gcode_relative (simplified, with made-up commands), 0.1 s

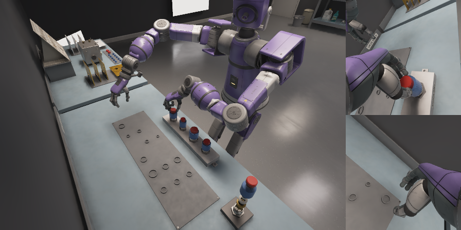R 592 -300 162, -1 0 -100, 98 17 -1, 50, tips 15 14 124, 24 80 126, 7 79 126, -10 40 66. L 351 -144 108, 3 1 -100, -63 78 -1, 31, tips 16 -22 125, 24 -68 125, 6 -69 125, -10 -43 56. Base. Camera 814 573 789, -41 -64 -65, -83 55 -2

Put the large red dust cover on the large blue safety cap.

T1 G91 G1 X0.0 Y0.0 Z0.0 A0.0 B0.0 C0.0 S50.3
T2 G91 G1 X0.0 Y0.0 Z0.0 A0.1 B0.1 C0.2 S33.9
T2 M100 (thumb) 0.1 1.0 0.1
T2 M100 (index) 0.1 -1.2 0.1
T2 M100 (middle) 0.3 -1.5 0.1
